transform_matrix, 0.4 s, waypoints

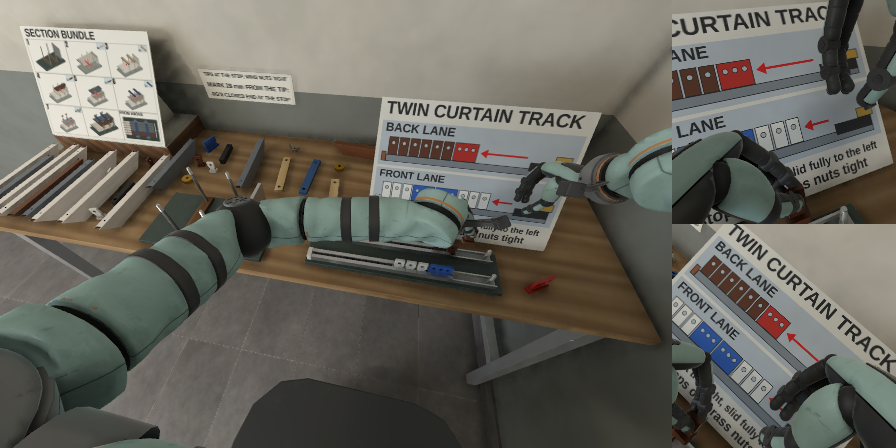R 508 -245 188, 3 16 -99, 100 7 4, 16, tips 12 25 104, 18 54 105, 4 54 105. L 497 -183 103, 1 -61 -79, -100 -6 3, 0, tips 12 -34 104, 18 -46 105, 4 -46 105. Base. Head 12 46. Camera 125 14 545, 60 14 -78, 20 -98 -2
right matrix: -0.078 0.996 0.029 0.508 0.985 0.073 0.159 -0.245 0.156 0.041 -0.987 0.188; gripper: 0.016; thumb: 0.012 0.025 0.104; index: 0.018 0.054 0.105; middle: 0.004 0.054 0.105
left matrix: 0.066 -0.998 0.013 0.497 -0.792 -0.060 -0.607 -0.183 0.606 0.030 -0.795 0.103; gripper: 0.000; thumb: 0.012 -0.034 0.104; index: 0.018 -0.046 0.105; middle: 0.004 -0.046 0.105
base: 0.000 0.000 0.000
head: 0.201 0.800

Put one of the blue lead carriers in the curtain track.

right matrix: -0.088 0.992 0.091 0.558 0.990 0.077 0.117 -0.245 0.109 0.100 -0.989 0.233; gripper: 0.015
left matrix: 0.066 -0.997 0.042 0.498 -0.800 -0.078 -0.594 -0.199 0.596 0.006 -0.803 0.084; thumb: 0.014 -0.043 0.101; index: 0.017 -0.039 0.103; middle: 0.003 -0.044 0.105
head: 0.204 0.799
